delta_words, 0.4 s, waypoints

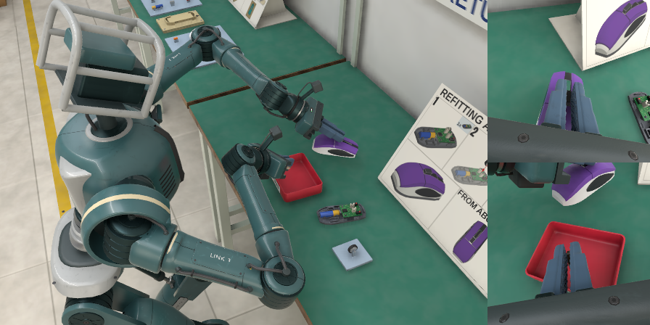R 58 881 973, 57 57 59, 72 0 -69, 6. L 203 868 1050, 82 55 -18, -22 1 -98, 8. Base. Camera 978, -4 67 74, 100 6 0

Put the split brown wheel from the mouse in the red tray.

R right 12 down 48 away 10 tipaway 0 close 5 L close 7 B500500500
